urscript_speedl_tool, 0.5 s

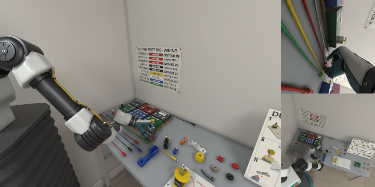R 31 568 627, 51 66 -55, 73 0 68, 12, tips 15 30 124, 15 70 125, 7 44 69, -9 40 62, -21 40 56. Base. Camera 580, -3 41 91, 100 7 0

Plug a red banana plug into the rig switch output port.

speedl(in_tool([-0.063, 0.002, -0.049, -0.02, 0.35, 0.03]), a=5)
rq_move(210)
set_thumb([-0.001, -0.015, 0.003])
set_index([-0.002, 0.002, 0.002])
set_middle([0.000, 0.000, 0.013])
set_ring([0.000, 0.000, 0.004])
set_little([-0.001, 0.000, 0.004])
set_base([0.000, 0.000, 0.000])
